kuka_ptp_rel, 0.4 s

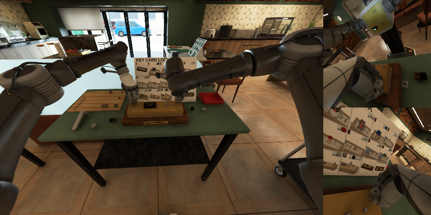R joints 105 51 -96 115 72 -90 126, 657 -135 96, 1 0 -100, 77 -63 1, 16, tips 16 32 134, 26 65 135, 7 64 135, -11 47 60. L joints 91 42 -70 65 133 -102 -94, 661 140 95, 0 -1 -100, 80 60 -1, 16, tips 16 -35 133, 26 -67 135, 6 -67 135, -11 -47 60. Torso joints 532. Base. Camera 142 -5 443, 79 -4 -62, -6 -100 0

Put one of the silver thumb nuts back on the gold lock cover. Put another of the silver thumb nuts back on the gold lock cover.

R: PTP_REL {A1 -0.29, A2 0.78, A3 0.08, A4 0.75, A5 -1.24, A6 1.40, A7 -2.32}
R: GRIP(17.6)
R: SET_thumb({thumb_x 1.9, thumb_y -17.6, thumb_z 4.3})
R: SET_index({index_x 2.5, index_y 10.9, index_z 3.2})
R: SET_middle({middle_x 0.0, middle_y 6.7, middle_z 2.9})
L: PTP_REL {A1 -0.14, A2 0.43, A3 -0.13, A4 0.50, A5 0.02, A6 1.26, A7 2.10}
L: GRIP(17.2)
L: SET_thumb({thumb_x 6.9, thumb_y 14.5, thumb_z 4.1})
L: SET_index({index_x 3.3, index_y -12.1, index_z 3.2})
L: SET_middle({middle_x -0.1, middle_y -6.0, middle_z 1.7})
